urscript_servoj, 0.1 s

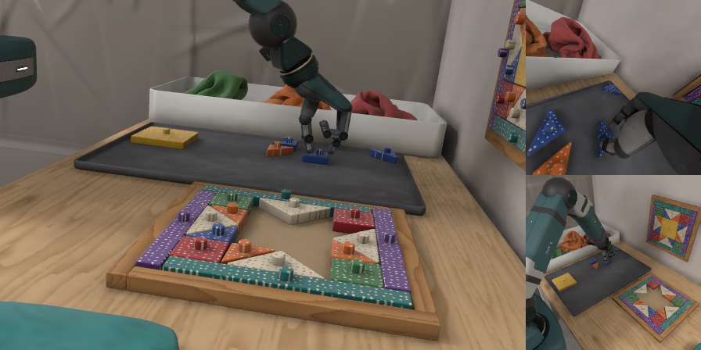R joints -24 44 101 -3 13, 615 276 823, -2 14 -99, 97 24 1, 11, tips 15 29 125, 15 65 126, 6 44 74. Torso joints 591. Base. Camera 586 -661 1033, -7 96 -28, 99 10 9
servoj([-0.4249, 0.7649, 1.7586, -0.0506, 0.2327])
rq_move(226)
set_thumb([0.015, 0.029, 0.125])
set_index([0.015, 0.065, 0.126])
set_middle([0.006, 0.044, 0.074])
set_torso([0.591])
set_base([0.000, 0.000, 0.0000])

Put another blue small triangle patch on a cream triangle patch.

rq_move(243)
set_thumb([0.015, 0.035, 0.125])
set_index([0.015, 0.058, 0.126])
set_middle([0.007, 0.044, 0.074])
set_base([0.000, 0.000, -0.0003])
